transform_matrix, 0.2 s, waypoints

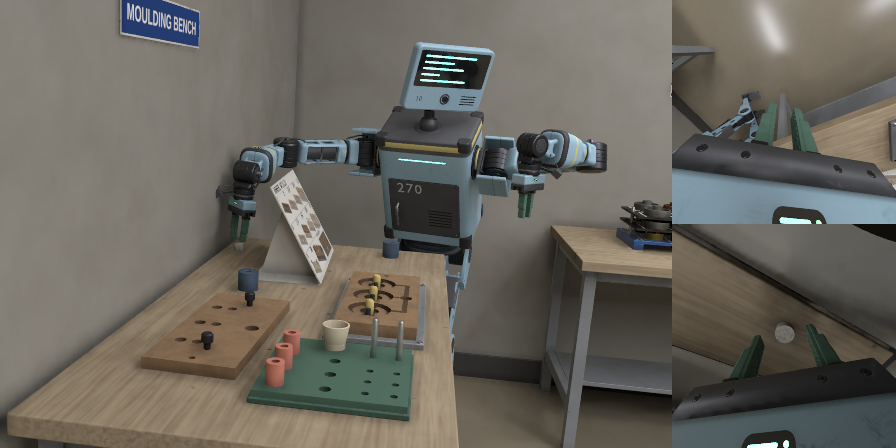R 645 -460 25, 7 -7 -100, -57 -82 1, 59. L 428 402 171, 0 0 -100, 91 -42 0, 21. Base. Camera 2593 642 519, -91 -36 -19, -38 92 6
right matrix: 0.815 -0.574 0.072 0.645 -0.571 -0.819 -0.065 -0.460 0.096 0.012 -0.995 0.025; gripper: 0.059
left matrix: 0.420 0.907 0.000 0.428 0.907 -0.420 -0.002 0.402 -0.002 0.001 -1.000 0.171; gripper: 0.021
base: 0.000 0.000 0.000

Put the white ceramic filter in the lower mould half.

right matrix: 0.816 -0.574 0.072 0.642 -0.571 -0.819 -0.065 -0.459 0.096 0.012 -0.995 0.003
left matrix: 0.424 0.906 0.001 0.427 0.906 -0.424 0.004 0.403 0.004 -0.001 -1.000 0.170
base: 0.000 0.000 0.001
